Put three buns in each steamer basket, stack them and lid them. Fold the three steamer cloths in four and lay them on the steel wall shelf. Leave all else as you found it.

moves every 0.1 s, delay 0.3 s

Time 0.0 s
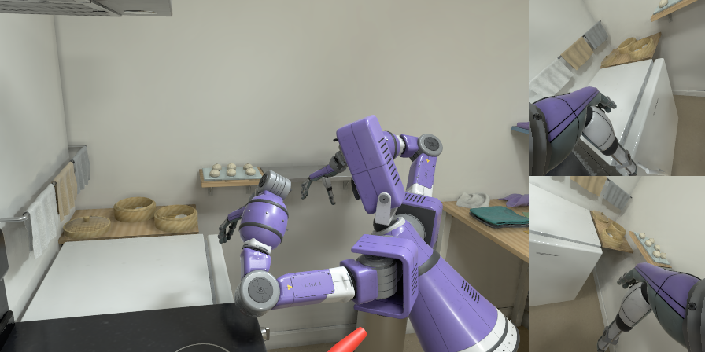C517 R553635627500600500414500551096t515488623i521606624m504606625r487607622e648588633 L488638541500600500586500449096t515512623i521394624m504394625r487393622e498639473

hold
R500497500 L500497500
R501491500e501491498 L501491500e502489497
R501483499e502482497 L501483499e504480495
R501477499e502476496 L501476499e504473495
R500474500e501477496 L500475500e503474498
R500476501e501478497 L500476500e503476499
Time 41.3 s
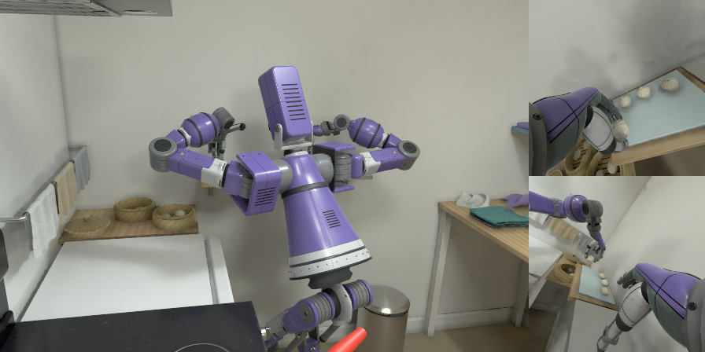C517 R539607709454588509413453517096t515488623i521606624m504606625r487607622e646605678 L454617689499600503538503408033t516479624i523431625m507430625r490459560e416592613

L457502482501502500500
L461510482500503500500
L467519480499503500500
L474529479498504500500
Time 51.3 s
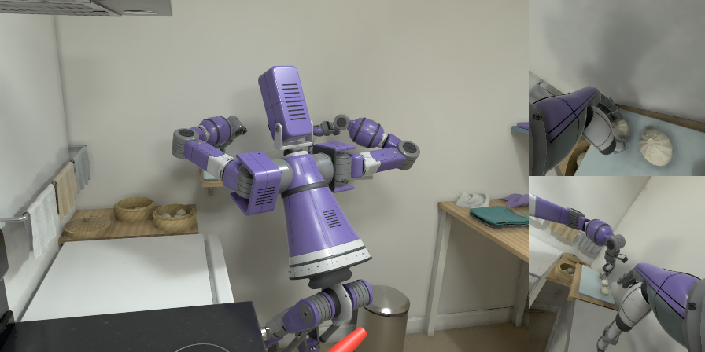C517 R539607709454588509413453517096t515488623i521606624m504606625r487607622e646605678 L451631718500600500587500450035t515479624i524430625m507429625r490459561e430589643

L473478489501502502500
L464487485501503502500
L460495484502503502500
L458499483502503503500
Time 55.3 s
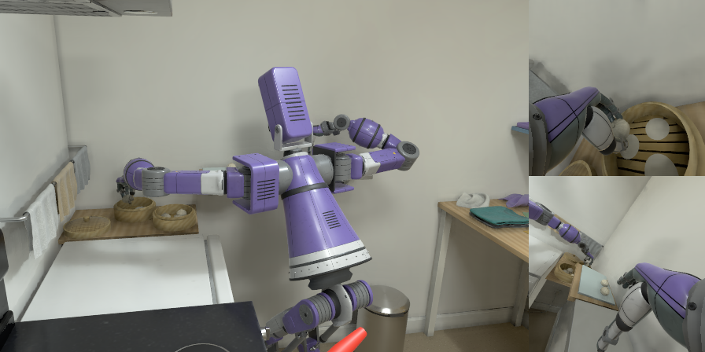C517 R539607709454588509413453517096t515488623i521606624m504606625r487607622e646606678 L358662693485597519561524425034t515479624i524431625m507429625r490459560e413612598

L500509500
L500505500
hold
hold
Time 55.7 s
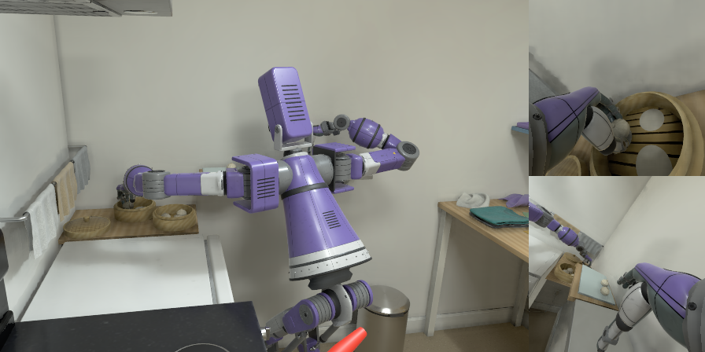C517 R539607709454588509413453517096t515488623i521606624m504606625r487607622e646606678 L358670693485597519561524425034t515479624i524431625m507429625r490459560e413615600

hold
Lt500498500i499502500m500501500
Lt499500500i500501500m500501500
Lt500501500i500499500m500499500
Lt500502500i500498500m500498500
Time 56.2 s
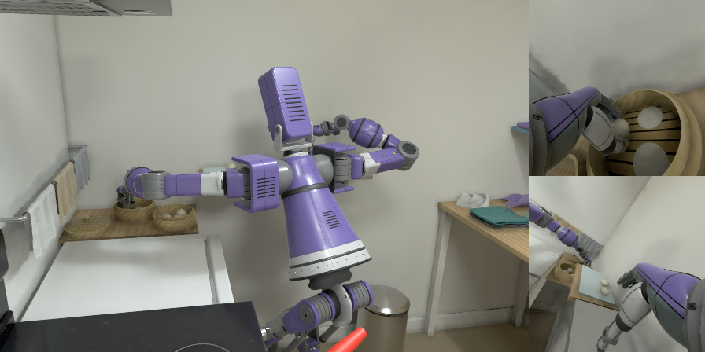C517 R539607709454588509413453517096t515488623i521606624m504606625r487607622e646606678 L358671693484597519561524425034t515479624i524431625m507429625r490459560e413615600

Lt500502500i500497500m500497500
Lt500503500i500497500m500497500
Lt500502500i500495500m500496500r500501502
Lr500501504
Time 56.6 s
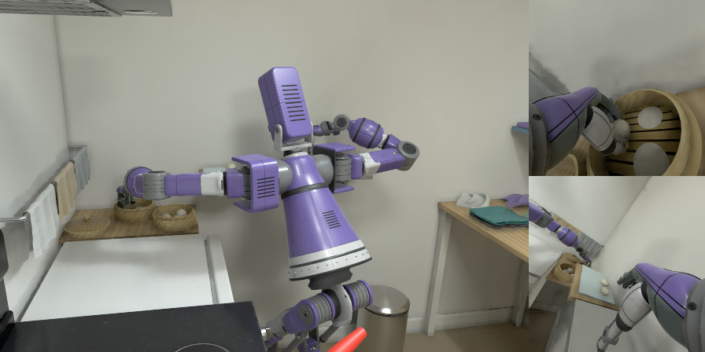C517 R539607709454588509413453517096t515488623i521606624m504606625r487607622e646606678 L358671693484597519561524425037t515481624i524429625m507428625r490459560e413615600

Li500497500r500501505
hold
hold
Lm499498500
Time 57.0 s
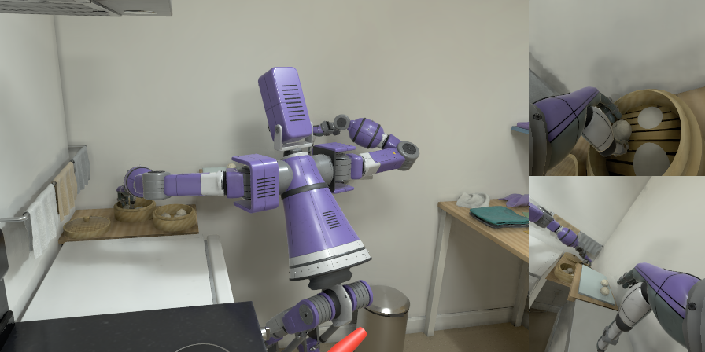C517 R539607709454588509413453517096t515488623i521606624m504606625r487607622e646606678 L358671693484597519561524425043t515483624i524424625m507424625r490460563e413615600

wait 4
L500493500
L500486500
L500477500m501500500
L500472499t500501500i500499500
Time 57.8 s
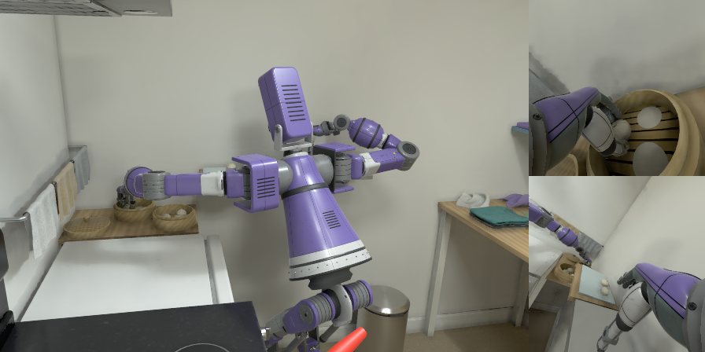C517 R539607709454588509413453517096t515488623i521606624m504606625r487607622e646606678 L358671693484597519561524425045t515483624i524423625m506423625r490460565e413615600

L504464500499499499500
L510460501498498498500t500503500i500497500m500498500r500500501
L519458504497497497500
L527462505495496496500m500498500
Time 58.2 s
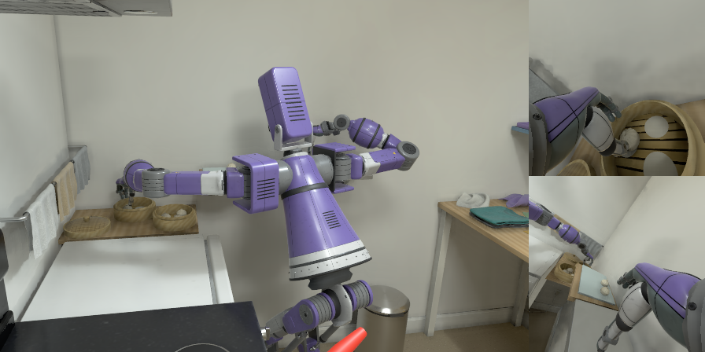C517 R539607709454588509413453517096t515488623i521606624m504606625r487607622e646606678 L358661692484597519561524425045t515483624i524423625m507423625r490460565e413613598

L530465505495495496500t500502500i500498500m500498500
L530466505495495496500t500502500m500498500
L530467504495495496500t500503500i499497500m500497500e502481512
L533469505495495496500
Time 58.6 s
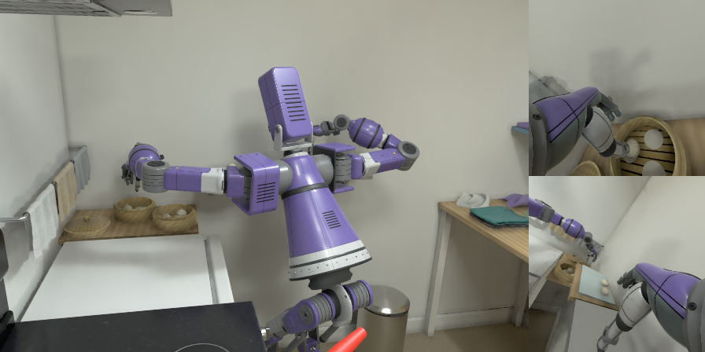C517 R539607709454588509413453517096t515488623i521606624m504606625r487607622e646606678 L366645694488598513566518427050t515486624i524421625m507420625r490460566e413607598

L537473507497495497500i500498500
L541479509498496498500
L543481510499497499500
L544483510499497500500
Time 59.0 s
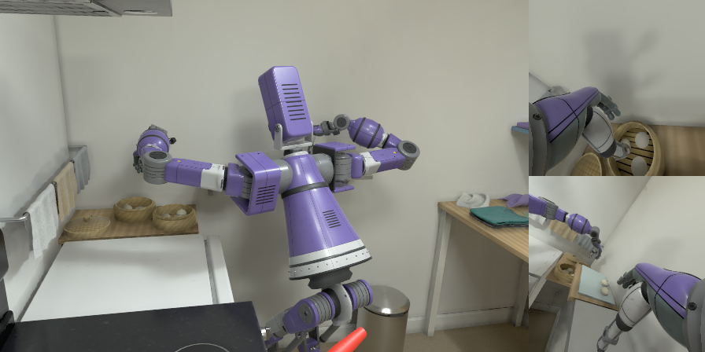C517 R539607709454588509413453517096t515488623i521606624m504606625r487607622e646605678 L380632696493600507572510431056t515488624i523418625m507418625r490460566e414600602

L545484509500496500500
L545485509500496500500e506485517
L543485510500497500500e508484519
L543486511499497500500e510484523
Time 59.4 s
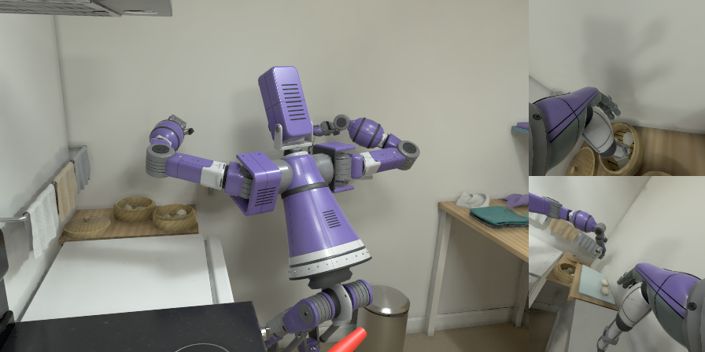C517 R539607709454588509413453517096t515488623i521606624m504606625r487607622e646605678 L397624700493600505576509435056t515489624i524417625m507417625r490460566e415596607

L544489511499496499500
L545490512499496499500
L544496511499497498500
L544500511499497498500
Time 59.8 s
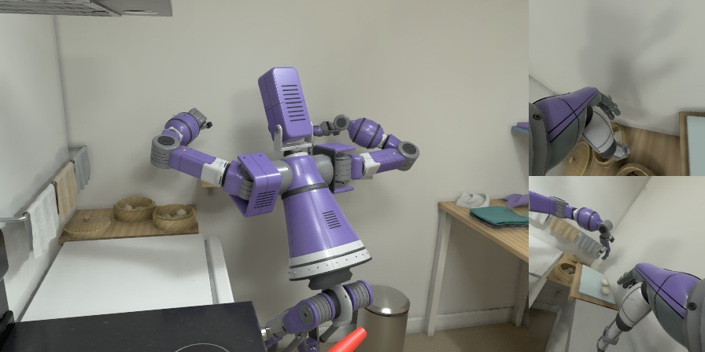C517 R539607709454588509413453517096t515488623i521606624m504606625r487607622e646606678 L415618705493600505579509439056t515489624i524417625m507417625r490460566e417590615

L544501512499497498500
L544501513498497498500
L545500514498497498500
L544500514498497498500
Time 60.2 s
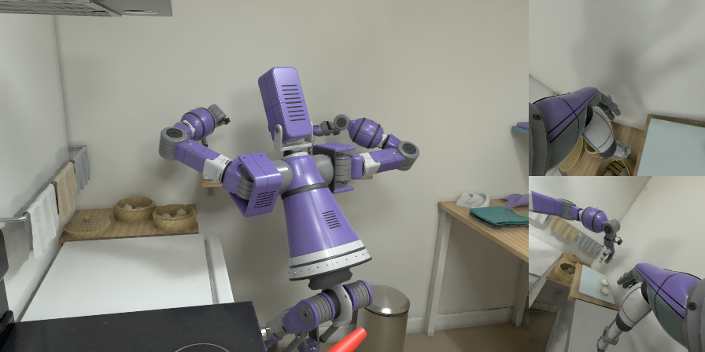C517 R539607709454588509413453517096t515488623i521606624m504606625r487607622e646606678 L434616710495600504582507444056t515489624i524417625m507417625r490460566e422585626

L546500514499497498500
L545501513499497498500e529486526
L540510512499497498500e528486521
L533519510499497498500e522495519
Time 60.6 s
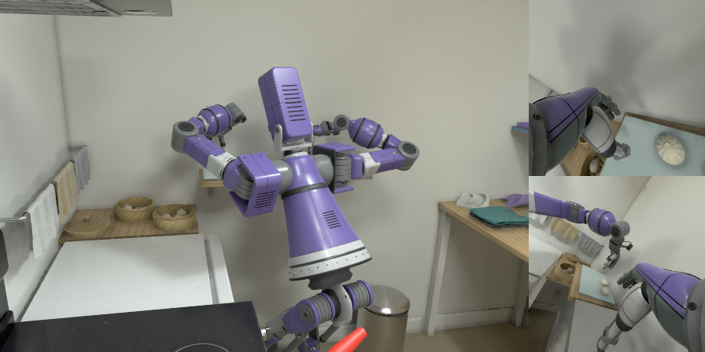C517 R539607709454588509413453517096t515488623i521606624m504606625r487607622e646606678 L452616717497600501585503447056t515489624i524417625m507417625r490460566e431582640

L519528506
L506528502
L500525500
L499518500
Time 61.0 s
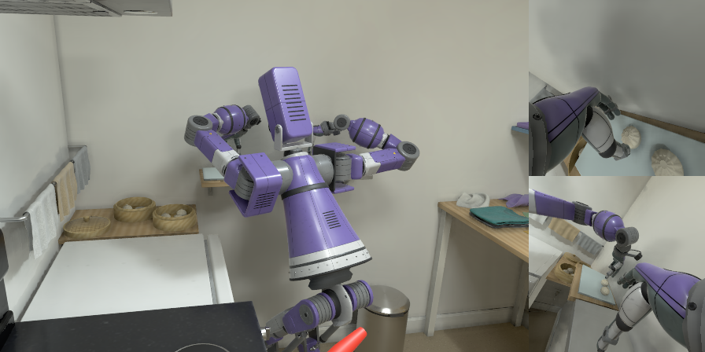C517 R539607709454588509413453517096t515488623i521606624m504606625r487607622e646606678 L468622722500600500587500451056t515489624i524417625m507417625r490460566e441578650

L500509500
hold
hold
hold
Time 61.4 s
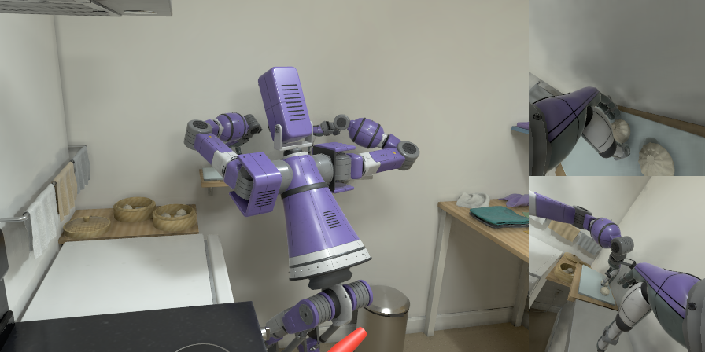C517 R539607709454588509413453517096t515488623i521606624m504606625r487607622e646605678 L468631722500600500587500451056t515489624i524417625m507417625r490460566e441583652

Lt500494500i500505500m500505500
hold
Li500505500m500505500
Lt500496500i500505500m500505500
Lt500496500i500505500m500505500
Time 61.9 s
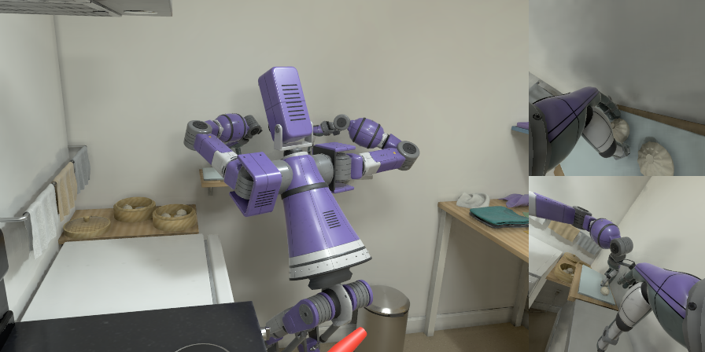C517 R539607709454588509413453517096t515488623i521606624m504606625r487607622e646605678 L468631722500600500587500451049t515485624i524421625m507421625r490460566e441583652

Li500505500m500505500
Lt500496500i500505500m500505500
Lt500501500i500505500m499500500
L500501500i500506500m500499500
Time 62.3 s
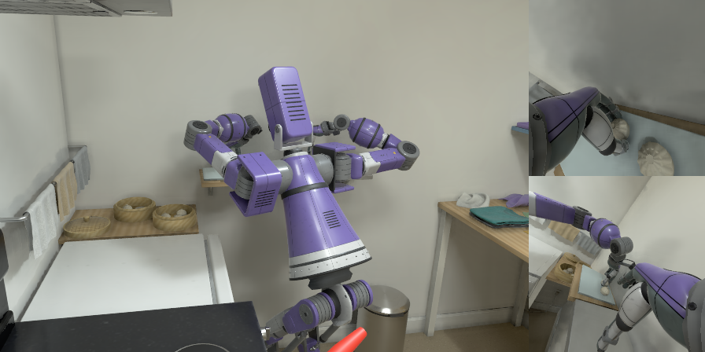C517 R539607709454588509413453517096t515488623i521606624m504606625r487607622e646605678 L468631722500600500587500451040t515481624i524426626m507426625r490460566e441583652

Lt500497500i500501500m500502500
Lt501493499m500503499r500500498
Li499500499r500500497
Li499502499m500503499
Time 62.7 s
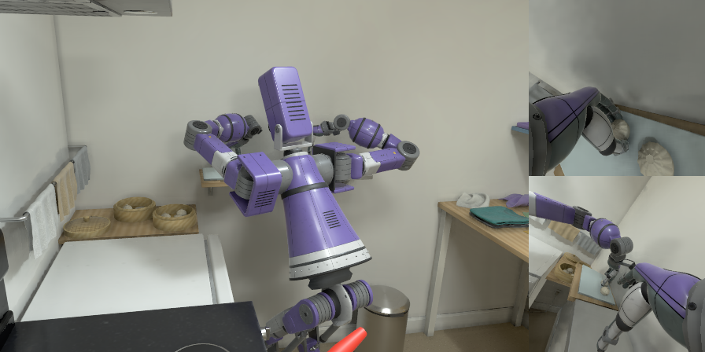C517 R539607709454588509413453517096t515488623i521606624m504606625r487607622e646605678 L468631722500600500587500451039t515482624i524431626m506427625r490460566e441583652

L500497500r500500497
L500491499i500503500r500499498
L499482498t500496500r500499498
L498475497
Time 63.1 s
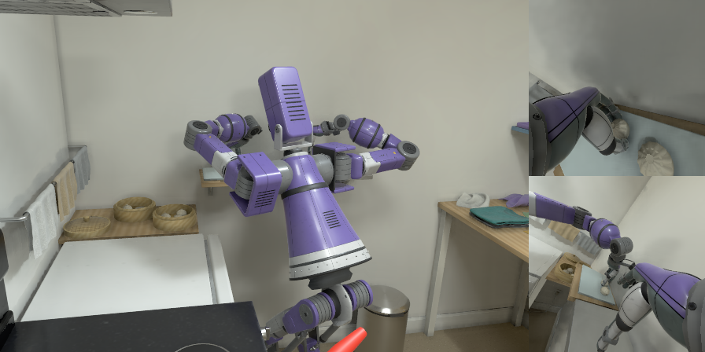C517 R539607709454588509413453517096t515488623i521606624m504606625r487607622e646605678 L468631722500600500587500451036t515480624i524429625m506428625r490460563e441583652

L490472495
L477475493500498501500
L464484492500496501500
L457493492501496502500
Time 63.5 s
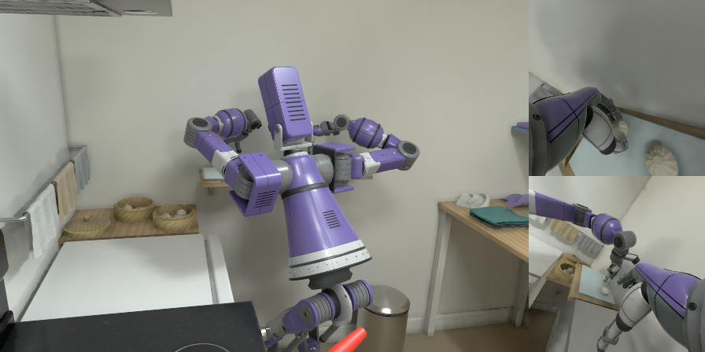C517 R539607709454588509413453517096t515488623i521606624m504606625r487607622e646605678 L467623721500600500587500451035t515480625i524430626m506429625r490459561e441580651

L454499491501496502500
L453500492501496502500
L454500492501496502500t499495499i500503499m500503500r500500499
L453499491501496502500
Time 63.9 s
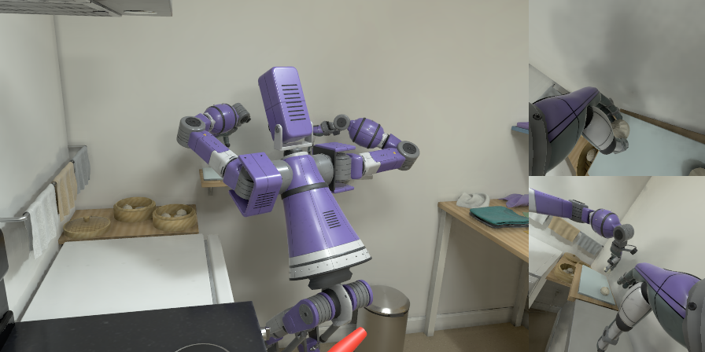C517 R539607709454588509413453517096t515488623i521606624m504606625r487607622e646605678 L453618717498600501589502455035t515479625i524430626m506429625r490459561e436578644

L455499490500496502500
L454500490500496502500t501494499
L455501491501496502500
L454500492501496502500
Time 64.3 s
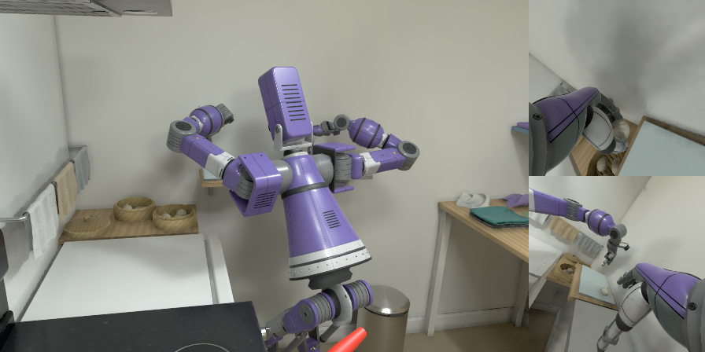C517 R539607709454588509413453517096t515488623i521606624m504606625r487607622e646605678 L433618713496600502592504460034t514479624i524431625m506429625r490459560e428581635

L455501492501496501500e491503484
L455502491501496501500
L455504491501496502500
L455510493500495502500
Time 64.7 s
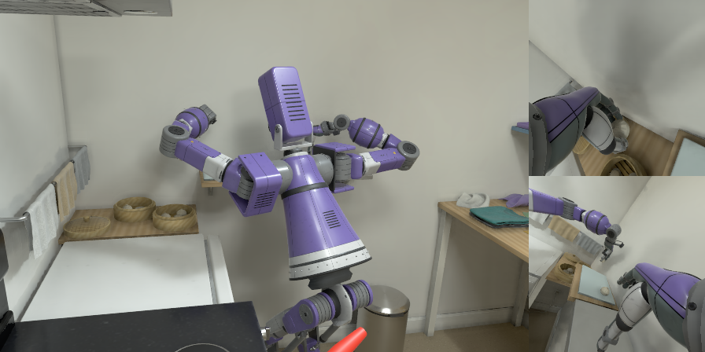C517 R539607709454588509413453517096t515488623i521606624m504606625r487607622e646605678 L415618709494600502594507465033t515478624i524431625m506430625r490459560e423584627

L457515495501495502500
L458520496501494501500
L460524496500494501500
L460526497500494501500
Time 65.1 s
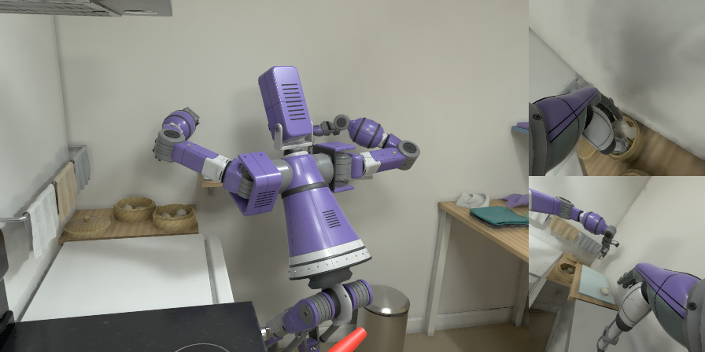C517 R539607709454588509413453517096t515488623i521606624m504606625r487607622e646605678 L396621705492600502595508472033t515478624i524431625m506430625r490459560e420586622

L463528498501495502500
L466532499501495501500
L474536500
L483542500
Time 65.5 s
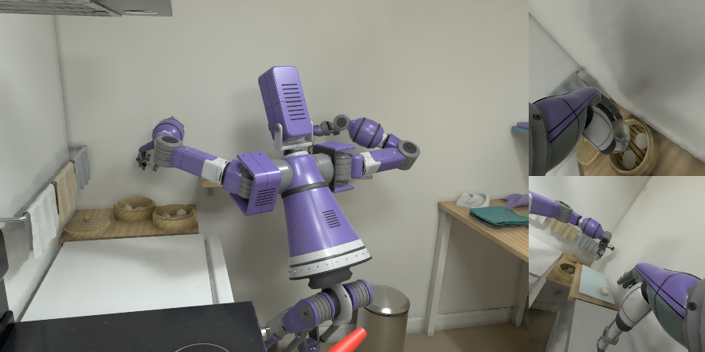C517 R539607709454588509413453517096t515488623i521606624m504606625r487607622e646605678 L379631703491600501597509480033t515478624i524431625m506430625r490459560e419591622

L491545500
L495547500500499501500
L498543501
L499537501
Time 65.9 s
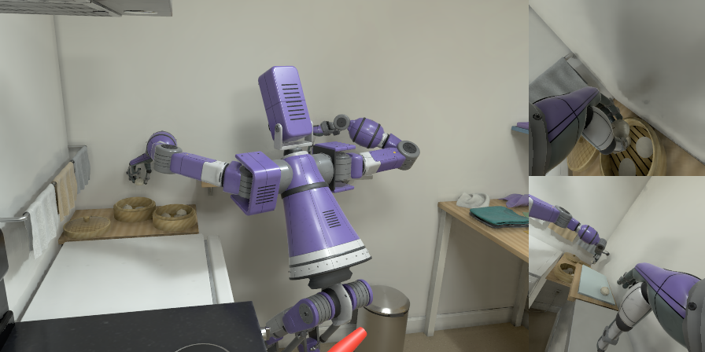C517 R539607709454588509413453517096t515488623i521606624m504606625r487607622e646605678 L369647702490600501598510483033t515478624i524431625m506430625r490459560e418599623

L499529500
L500521499
L500513500
L500506500
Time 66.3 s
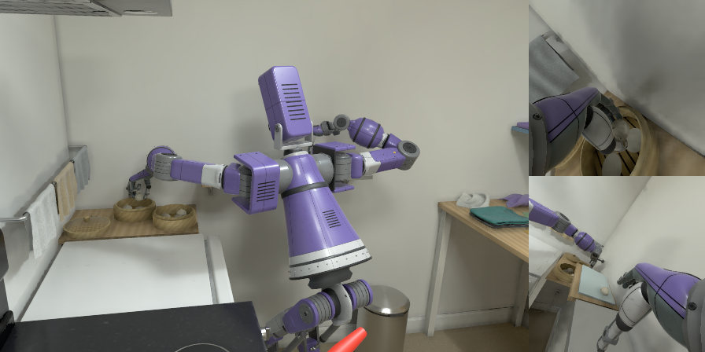C517 R539607709454588509413453517096t515488623i521606624m504606625r487607622e646605678 L368663702490599501598510484033t515478624i524431625m506430625r490459560e417606625

hold
hold
hold
L500501500
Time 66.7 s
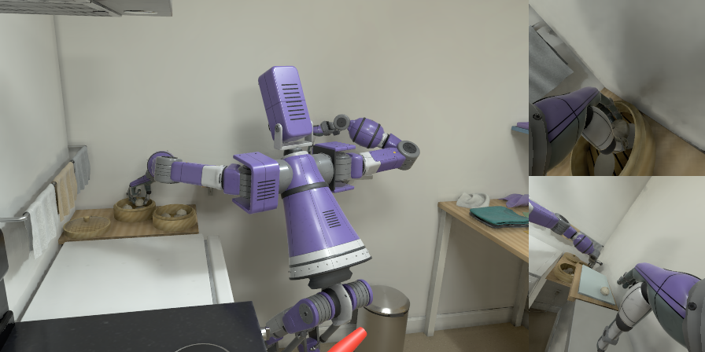C517 R539607709454588509413453517096t515488623i521606624m504606625r487607622e646605678 L368668702490599501598511484032t515478624i524431625m506430625r490459560e418609625

L500502500
L500504500
L500504501
L500504501
L500504500
L499505499
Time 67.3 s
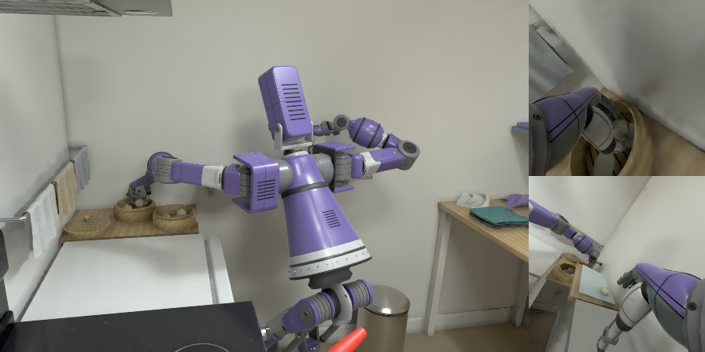C517 R539607709454588509413453517096t515488623i521606624m504606625r487607622e646605678 L368669702490599501598511484032t515478624i524431625m506430625r490459560e417609625

L499505500
L500504500
hold
hold
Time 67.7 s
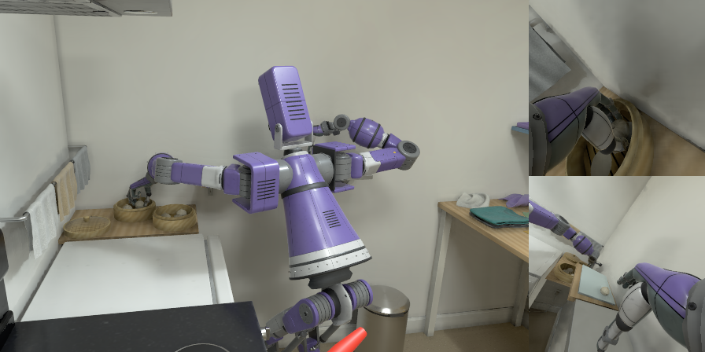C517 R539607709454588509413453517096t515488623i521606624m504606625r487607622e646605678 L368671702489599501598511484032t515478624i524431625m506430625r490459560e418610626

hold
Lt500498500i500501500
Lt501500500i500501500m500501500
Lt500501500i500499500m500499500
Lt500501500i500498500m500498500
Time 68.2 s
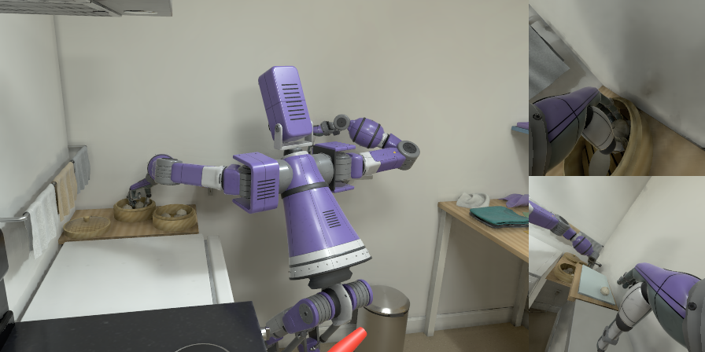C517 R539607709454588509413453517096t515488623i521606624m504606625r487607622e646605678 L368672702489599501598511484032t515478624i524431625m506430625r490459560e418611626

Lt500502500i500497500m500497500
Lt500503500i500497500m500497500
Lt500504500i500495500m500495500r500500502
Lt500502500r500501504
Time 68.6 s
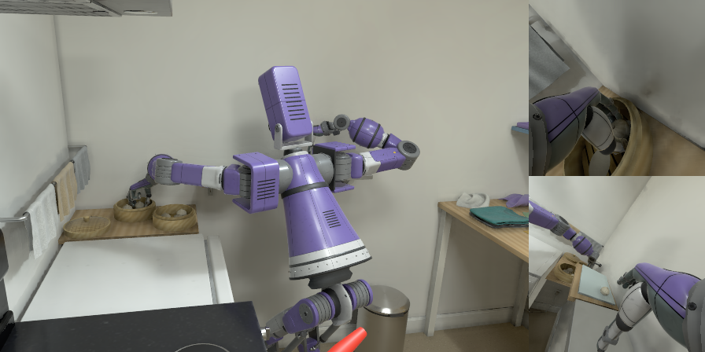C517 R539607709454588509413453517096t515488623i521606624m504606625r487607622e646605678 L368672702490599501598511484036t515480624i524430625m506428626r490459560e418611626

Li500497500r500501505
hold
Lr500500502
Li499499500
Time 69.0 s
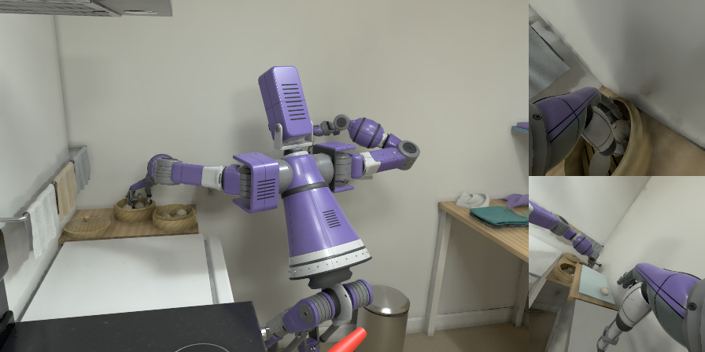C517 R539607709454588509413453517096t515488623i521606624m504606625r487607622e646605678 L368672702489599501598511484044t515483624i524425625m507423626r490460563e418611626

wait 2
L500494500
L500487500
L500478500e499487498
L501472500500501500500t500501500
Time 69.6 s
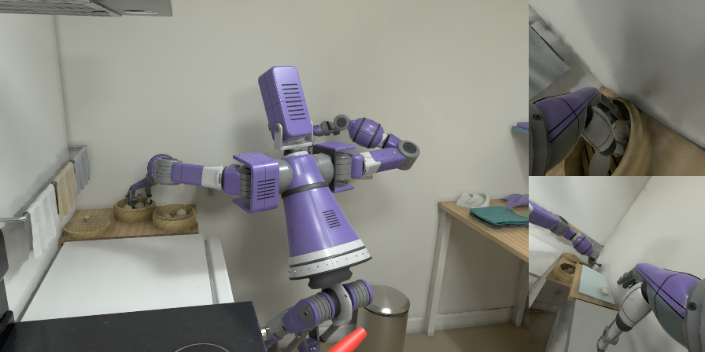C517 R539607709454588509413453517096t515488623i521606624m504606625r487607622e646605678 L368672702490599501598511484045t515483624i523423625m507423626r490460566e418611626

L504462500
L508456500500502499500t500503500i500497500m500498500
L515455498500505499500
L520458496500507499500m500498500
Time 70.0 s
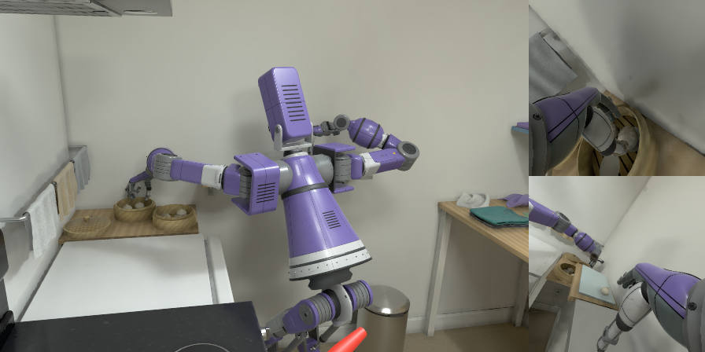C517 R539607709454588509413453517096t515488623i521606624m504606625r487607622e646606678 L368662702489599502598511483045t515483624i523423625m507423626r490460566e417606625

L522459496500508499500t500503500i500498500m500497500
L523460497499508499500t500502500
L526463498499508499500t500503500i500497500m500497500
L530467499499508499500
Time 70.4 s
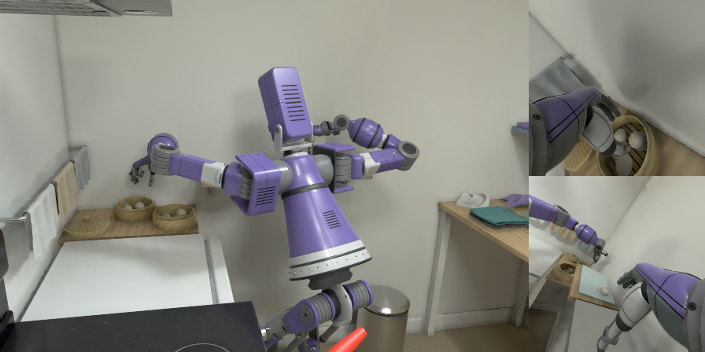C517 R539607709454588509413453517096t515488623i521606624m504606625r487607622e646606678 L375644702490599503597510476050t515486624i523420625m507421626r490460566e417599620

L537472500500508499500
L542476502500508500500e503485498
L543481503500507500500
L544481505500507499500
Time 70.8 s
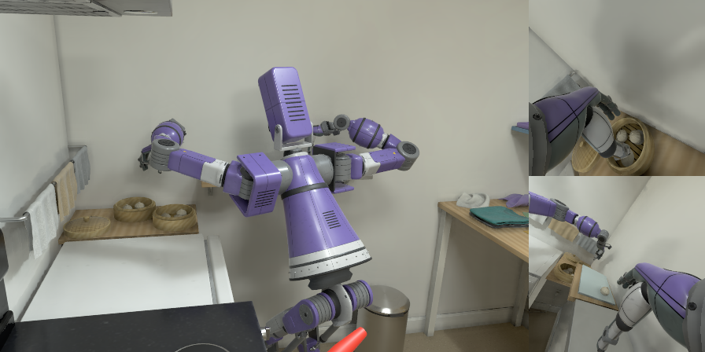C517 R539607709454588509413453517096t515488623i521606624m504606625r487607622e646606678 L386629701492600503593509465056t515489624i523418625m507418626r490460566e417593616

L543484505499507499500
L543484505499507499500
L543489506499505499500
L545492508499504499500
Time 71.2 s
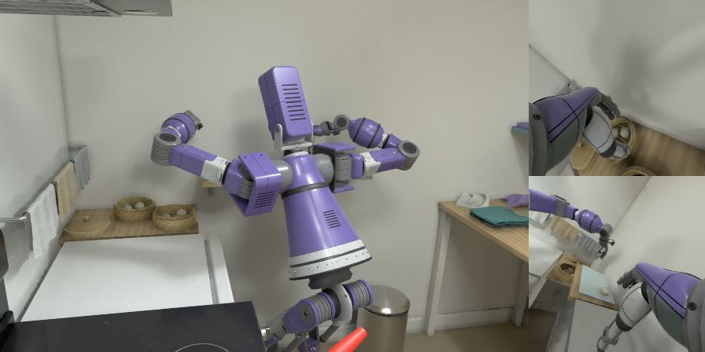C517 R539607709454588509413453517096t515488623i521606624m504606625r487607622e646605678 L404621703492600505589509455057t515489624i523417625m507417626r490460566e418588615

L547497510499504499500
L547500510499504498500e513489520
L545502509499503498500
L544501509499503498500
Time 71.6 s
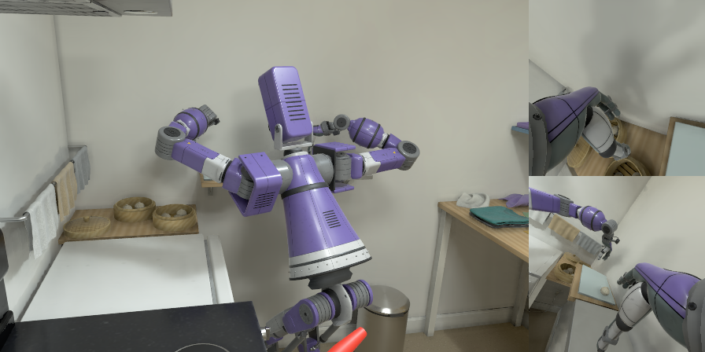C517 R539607709454588509413453517096t515488623i521606624m504606625r487607622e646605678 L423616707493600504586508449057t515489624i523417625m507417626r490460566e421584621

L544499510499503499500
L544499510499503499500
L545499509499503498500
L546500508499503498500
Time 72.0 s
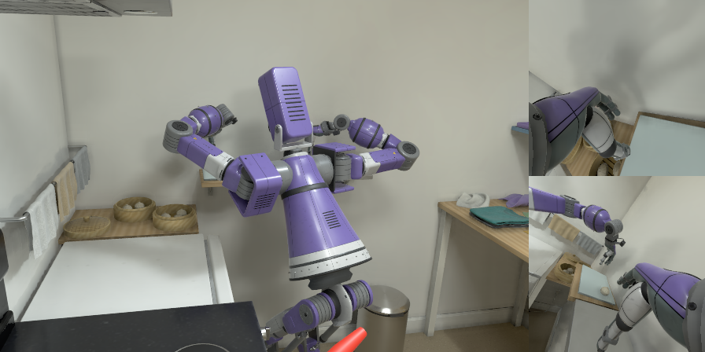C517 R539607709454588509413453517096t515488623i521606624m504606625r487607622e646606678 L442617711495600503583505445057t515489624i523417625m507417626r490460566e426580629

L545500508499503499500
L547500508499504499500
L546499508499504498500
L545501508499503498500
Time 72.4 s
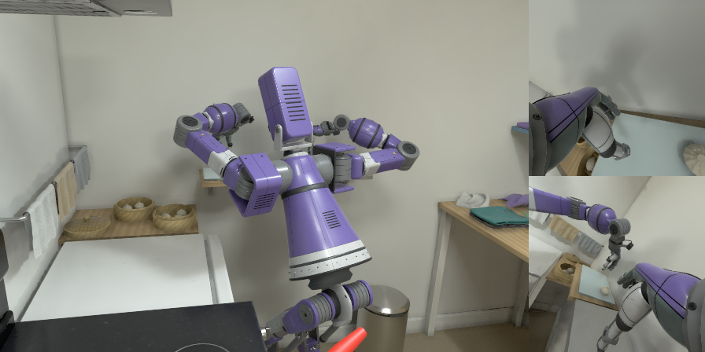C517 R539607709454588509413453517096t515488623i521606624m504606625r487607622e646606678 L460616716497600502581503441057t515489624i523417625m507417626r490460566e433577640

L541510508499503498500e524497520
L534519507e520502518
L519527504
L507531501500501500500
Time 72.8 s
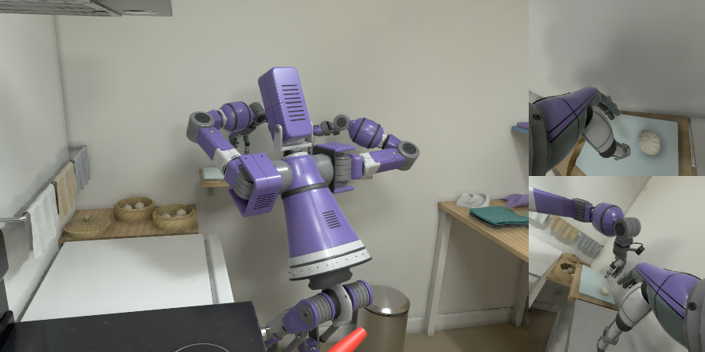C517 R539607709454588509413453517096t515488623i521606624m504606625r487607622e646606678 L479617720499600500578501438057t515489624i523417625m507417626r490460566e443575650

L501526500
L500519500
L500510500
hold
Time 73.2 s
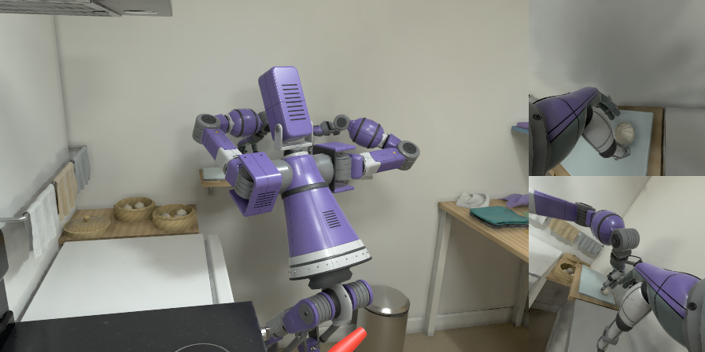C517 R539607709454588509413453517096t515488623i521606624m504606625r487607622e646605678 L486628721500600500577500436057t515489624i523417625m507417626r490460566e448578656

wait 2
Lt500494500i500505500m500505500
hold
Li500505500m500505500
Lt500496500i500505500m500506500
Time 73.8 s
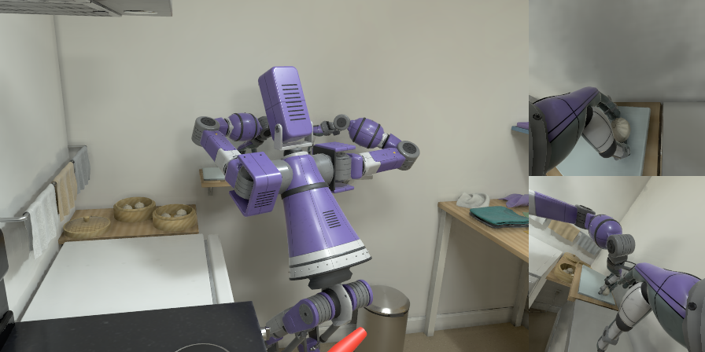C517 R539607709454588509413453517096t515488623i521606624m504606625r487607622e646605678 L486631721500600500577500436057t515489624i523417625m507417626r490460566e447580656

Lt500496500i500505500m500506500
Lt500496500i500505500m500506500
Lt500496500i500504500m500506500
Lt500501500i500504500m500501499
